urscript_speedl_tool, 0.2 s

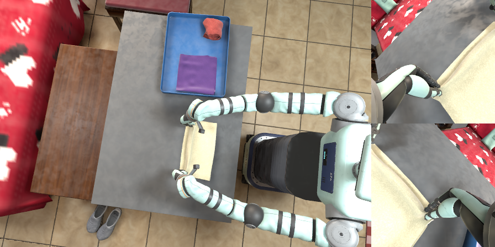R 26 1190 140, 37 92 -13, -93 38 3, 0, tips 12 31 106, 22 41 105, 2 43 107. L -9 1191 -90, 39 92 3, 90 -38 -22, 0, tips 13 -32 106, 18 -45 106, 4 -42 107. Base. Camera 2034, 0 99 12, 100 0 0

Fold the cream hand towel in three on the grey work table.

speedl(in_tool([-0.010, 0.071, 0.025, 0.03, 0.02, 0.03]), a=5) # right
rq_move(255) # right
set_thumb([0.000, 0.000, 0.000]) # right
set_index([0.000, 0.000, 0.000]) # right
set_middle([0.000, 0.000, 0.000]) # right
speedl(in_tool([-0.012, -0.070, 0.021, -0.04, 0.01, -0.04]), a=5) # left
rq_move(255) # left
set_thumb([0.000, 0.000, 0.000]) # left
set_index([0.000, 0.000, 0.000]) # left
set_middle([0.000, 0.000, 0.000]) # left
set_base([0.000, 0.000, 0.00])
